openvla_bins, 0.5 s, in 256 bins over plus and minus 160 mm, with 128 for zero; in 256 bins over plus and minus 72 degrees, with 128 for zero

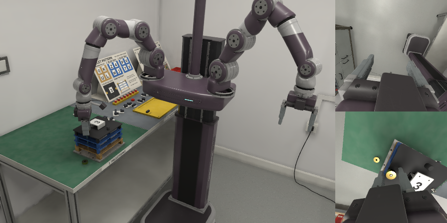R -383 88 1346, -4 90 44, -13 -44 89, 40. L 489 48 1093, -4 90 43, -88 -24 42, 94. Base. Camera 817, 4 -90 -43

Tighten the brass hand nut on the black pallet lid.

128 128 128 130 74 102 109 128 128 128 128 128 128 255 128 128 128
